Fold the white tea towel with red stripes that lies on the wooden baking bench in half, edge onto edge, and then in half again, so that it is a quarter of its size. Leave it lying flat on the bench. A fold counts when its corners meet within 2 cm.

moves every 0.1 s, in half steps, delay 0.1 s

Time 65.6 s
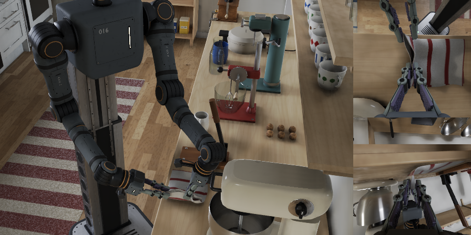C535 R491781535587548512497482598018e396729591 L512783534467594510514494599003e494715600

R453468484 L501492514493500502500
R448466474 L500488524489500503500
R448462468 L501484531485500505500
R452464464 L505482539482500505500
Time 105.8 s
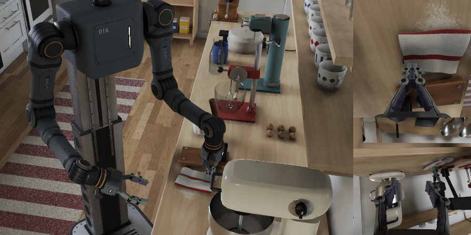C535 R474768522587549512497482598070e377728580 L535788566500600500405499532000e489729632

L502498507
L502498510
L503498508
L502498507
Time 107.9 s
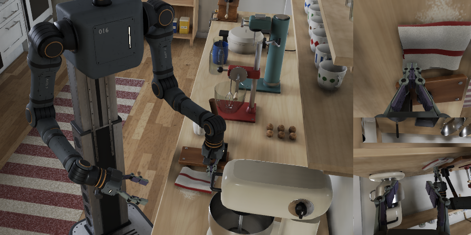C535 R474768522587549512497482598070e377728580 L536788569501600502405500532000e489729635

L456454498493500507500
L443446497492500509500
L448458498492500509500
L463476499496500507500
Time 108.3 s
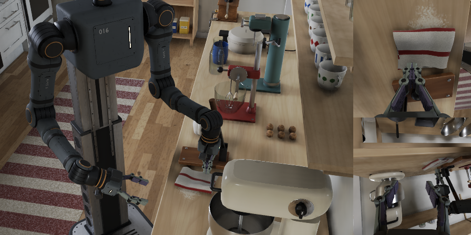C535 R474768522587549512497482598070e377728580 L530782568498600498405499532000e485730636

hold
hold
hold
hold
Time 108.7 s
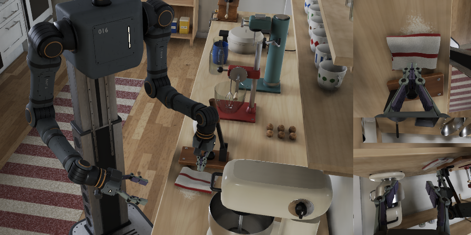C535 R473768522587548512497482598070e377728580 L526779568495600497405496532000e482730636

L501512496503500497500
L504526490503500494500
L511538485505500491500
L518536487505500491500
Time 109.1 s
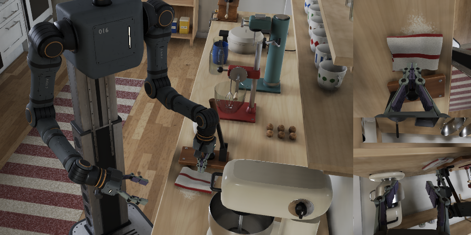C535 R473768522587549512497482598070e377728580 L526781567496600498405497532000e481730634

L521528492
L520520499
L519510503
L516504506
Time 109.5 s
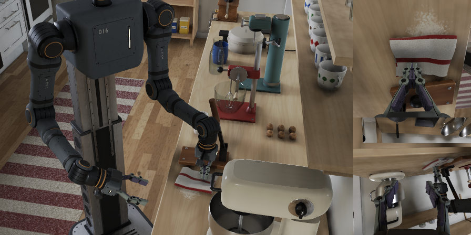C535 R474768521587549512497482598070e377728580 L530788565500600501405499531000e483729631

L516498506
L513498507
L514498505
L514498505
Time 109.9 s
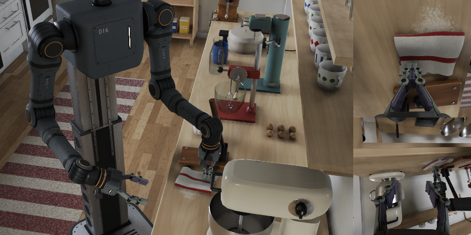C535 R473768522587549512497482598070e377728580 L533788566500600500405500531000e486729632

L510498504
hold
hold
L499498501
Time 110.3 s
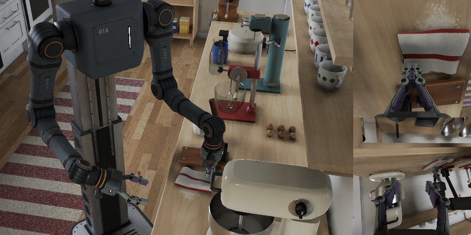C535 R474768522587549512497482598070e377728580 L535788566500600500405500531000e488729633

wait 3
L500500503
L504500504
L506500505
L509498505
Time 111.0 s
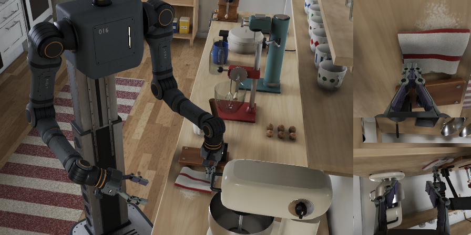C535 R473768522587549512497482598070e377728580 L535788566500600500405500532000e488729633

L509498505
L507498504
hold
hold
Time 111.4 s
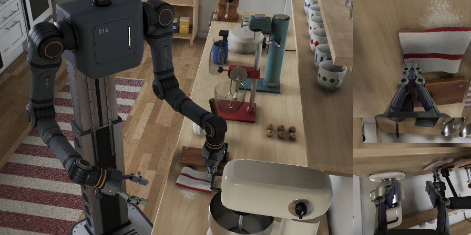C535 R473768522587549512497482598070e377728580 L537788567500600500405500531000e490729633

hold
hold
L499492501
L496482502500500500520
L489462500499500501500
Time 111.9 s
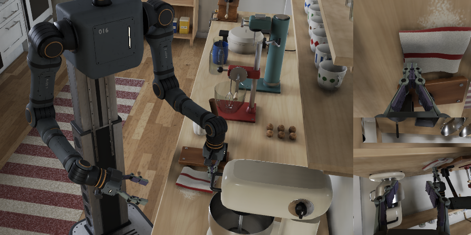C535 R473768522587549512497482598070e377728580 L537788567500600500405500531000e490729633

L479444499496500502540
L465428500492500506540
L451420504489500509540
L441418505488500513540
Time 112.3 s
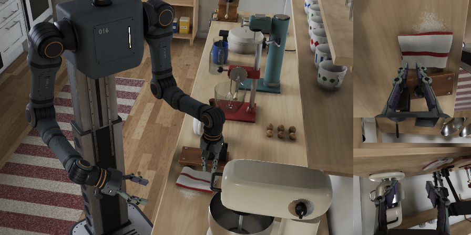C535 R474768522587549512497482598070e377728580 L532777567498600497405499532026e488730634

L437422507489498515536
L444438505491498513500
L455456505492500512500
L473476503
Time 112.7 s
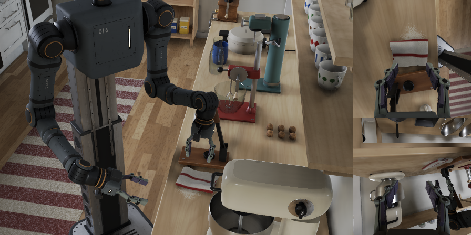C535 R473768522587548512497482598070e377728580 L522764567491599489405495531069e481730636

hold
hold
L499498501
hold
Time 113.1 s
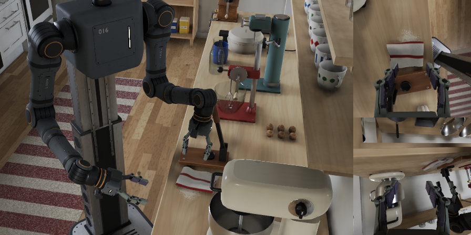C535 R473768522587549512497482598070e377728580 L520762567488599488405493532069e480730637

hold
hold
hold
hold
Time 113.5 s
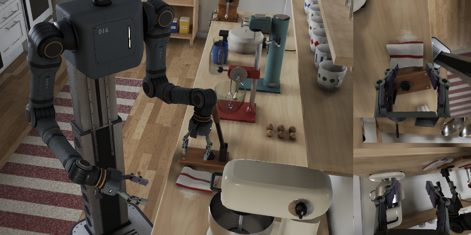C535 R473768522587548512497482598070e377728580 L520762567488599488405493532069e480730637

hold
hold
hold
hold
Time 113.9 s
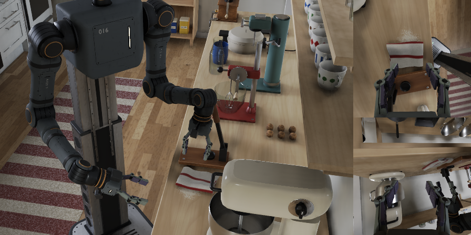C535 R473768522587549512497482598070e377728580 L520762567488599488405493532069e480730637

done
